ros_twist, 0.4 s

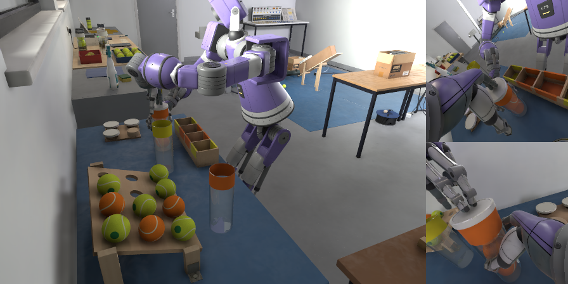R 436 -16 112, 13 81 -58, 98 -19 -3, 68, tips 15 4 124, 24 86 125, 6 87 125, -10 43 56. L 462 35 227, 0 -1 -100, 50 87 -1, 92, tips 15 6 124, 23 -101 126, 7 -101 125, -10 -40 66. Base. Camera 699 1194 668, -35 -81 -46, -92 39 0

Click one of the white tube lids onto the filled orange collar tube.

right_twist: {linear: {x: 0.000, y: 0.000, z: 0.000}, angular: {x: 0.00, y: 0.00, z: 0.00}}
right_gripper: {position: 0.053}
right_thumb: {thumb_x: 0.000, thumb_y: 0.000, thumb_z: 0.000}
right_index: {index_x: 0.000, index_y: 0.000, index_z: 0.000}
right_middle: {middle_x: 0.000, middle_y: 0.000, middle_z: 0.000}
right_ring: {ring_x: 0.000, ring_y: 0.000, ring_z: 0.000}
left_twist: {linear: {x: 0.003, y: 0.003, z: -0.039}, angular: {x: 0.00, y: 0.00, z: 0.00}}
left_gripper: {position: 0.092}
left_thumb: {thumb_x: 0.000, thumb_y: 0.000, thumb_z: 0.000}
left_index: {index_x: 0.000, index_y: 0.000, index_z: 0.000}
left_middle: {middle_x: 0.000, middle_y: 0.000, middle_z: 0.000}
left_ring: {ring_x: 0.000, ring_y: 0.000, ring_z: 0.000}
cmd_vel: {linear: {x: 0.000, y: 0.000}, angular: {z: 0.000}}
